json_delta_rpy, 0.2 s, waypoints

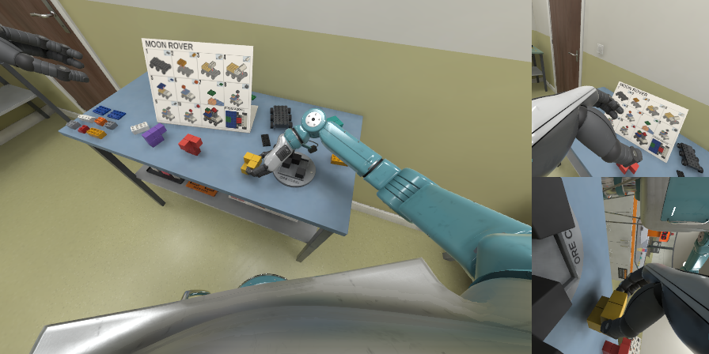R 501 -33 57, 42 64 -65, -83 55 1, 50, tips 15 12 125, 21 77 126, 4 77 126. L 527 274 372, 37 -72 -58, -89 -45 0, 69, tips 15 -5 124, 21 -88 125, 4 -89 126. Base. Camera 139 -11 526, 55 -8 -83, -15 -99 0

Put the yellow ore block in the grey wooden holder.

{"right": {"position": {"x": 18.5, "y": -13.2, "z": 24.2}, "rotation": {"roll": -1.5, "pitch": 1.2, "yaw": -2.1}, "grip": 0.37, "thumb": {"thumb_x": 0.7, "thumb_y": 18.3, "thumb_z": -2.1}, "index": {"index_x": -0.3, "index_y": -10.3, "index_z": -1.4}, "middle": {"middle_x": 0.1, "middle_y": -8.2, "middle_z": -1.7}}, "left": {"grip": 0.72, "thumb": {"thumb_x": 0.1, "thumb_y": 0.6, "thumb_z": 0.0}, "index": {"index_x": 0.0, "index_y": -0.2, "index_z": 0.0}, "middle": {"middle_x": 0.1, "middle_y": -0.5, "middle_z": 0.0}}, "base": {"forward": 0.1, "left": 0.1, "turn_left": 0.0}}
